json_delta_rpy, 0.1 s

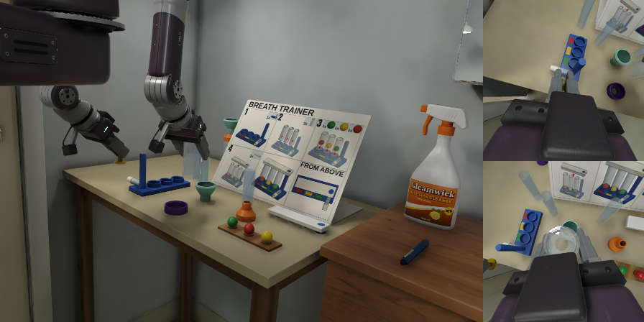R 505 -204 143, 69 -9 -72, -12 -99 1, 51. L 508 6 120, 69 -28 -67, -38 -93 0, 11. Base. Camera -379 -520 344, 95 21 -23, 23 -97 7

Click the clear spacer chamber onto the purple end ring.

{"right": {"position": {"x": -13.0, "y": 3.8, "z": -10.9}, "rotation": {"roll": -0.2, "pitch": 0.1, "yaw": 1.7}, "grip": 0.43}, "left": {"grip": 0.00}}
